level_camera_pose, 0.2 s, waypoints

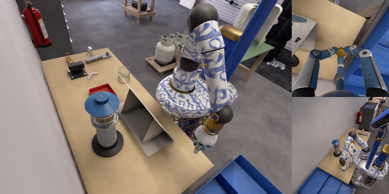R 310 659 348, 1 100 0, 40 0 -92, 19, tips 0 -16 146, 16 10 146, -15 9 146. Base. Camera 839, 7 71 70, 99 -10 0
R578665337501600500540500408019t500500500i500500500m500500500 B500500500

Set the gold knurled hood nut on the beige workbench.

R577669337500600500540500409028t501530480i463478467m538478465
